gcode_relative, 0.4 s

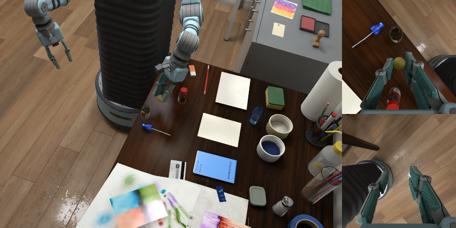R 499 -124 800, 0 26 -97, 74 -64 -17, 44. L 537 307 827, 27 -21 -94, -62 -78 -1, 24. Camera 1280 483 1712, -60 -11 -79, -31 95 11

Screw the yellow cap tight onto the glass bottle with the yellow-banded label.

T2 G91 G1 X29.2 Y-22.1 Z31.1 A-0.1 B0.2 C12.8 S0.0
